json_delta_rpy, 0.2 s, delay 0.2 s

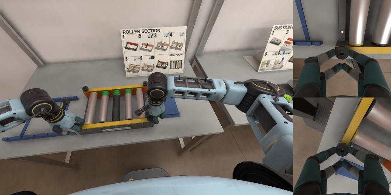R 379 -70 97, 1 0 -100, 89 45 1, 23, tips 18 -19 130, 19 20 131, -19 6 126, -19 -5 126. L 351 291 96, 0 0 -100, 0 -100 0, 24, tips 18 19 130, 19 -21 130, -19 -5 126, -19 5 126. Base. Camera 126 -7 612, 58 -7 -81, -11 -99 0

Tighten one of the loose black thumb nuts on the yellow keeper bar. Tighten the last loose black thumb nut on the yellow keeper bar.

{"right": {"position": {"x": -7.3, "y": 4.1, "z": 0.0}, "rotation": {"roll": -0.1, "pitch": -0.2, "yaw": -25.0}, "grip": 0.07}, "left": {"position": {"x": 5.0, "y": 4.2, "z": -0.1}, "rotation": {"roll": -0.1, "pitch": -0.4, "yaw": -23.7}, "grip": 0.08}}
